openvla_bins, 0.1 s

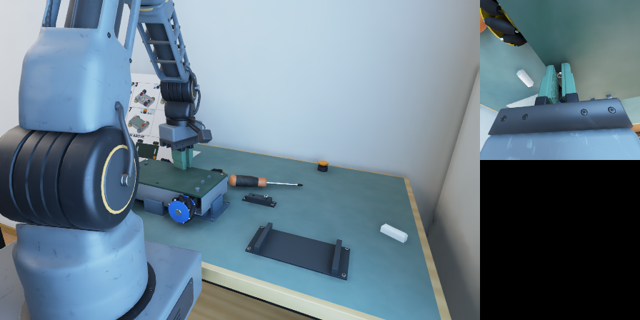R -145 6 761, -3 93 36, -61 27 -74, 9. Base. Camera 362, 3 -93 -35

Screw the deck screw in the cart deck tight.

128 128 128 128 130 129 1 128 128 128
